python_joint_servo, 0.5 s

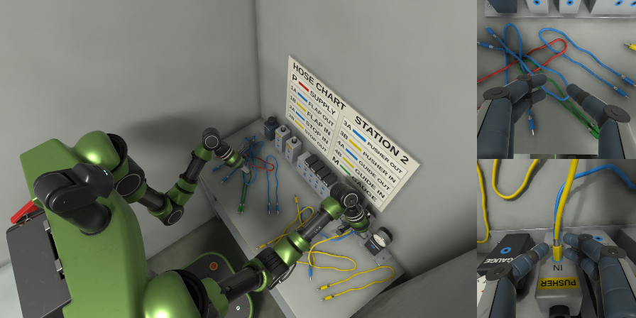R joints -5 35 76 -41 -101 -96, 694 -238 106, 14 0 -99, -4 100 0, 18, tips 0 -18 145, 12 17 146, -12 17 147. L joints 12 2 127 47 -108 86, 514 223 142, 47 0 -88, -8 -100 -4, 25, tips 0 21 145, 12 -21 147, -12 -21 147. Torso joints 607. Base. Camera 212 -380 1277, 22 48 -85, 83 -54 -10
right.servo_j([-0.090, 0.608, 1.326, -0.724, -1.766, -1.678])
right.gripper.move(0.018)
right.move_thumb(0.000, -0.018, 0.145)
right.move_index(0.012, 0.017, 0.146)
right.move_middle(-0.012, 0.017, 0.147)
left.servo_j([0.216, 0.034, 2.223, 0.817, -1.890, 1.506])
left.gripper.move(0.025)
left.move_thumb(0.000, 0.021, 0.145)
left.move_index(0.012, -0.021, 0.147)
left.move_middle(-0.012, -0.021, 0.147)
torso.move(0.607)
base.move(0.000, 0.000, 0.000)

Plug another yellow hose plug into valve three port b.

right.servo_j([-0.220, 0.554, 1.519, -0.737, -1.848, -1.814])
right.gripper.move(0.024)
right.move_thumb(0.000, -0.021, 0.145)
right.move_index(0.012, 0.020, 0.146)
right.move_middle(-0.012, 0.020, 0.147)
left.move_thumb(0.000, 0.022, 0.145)
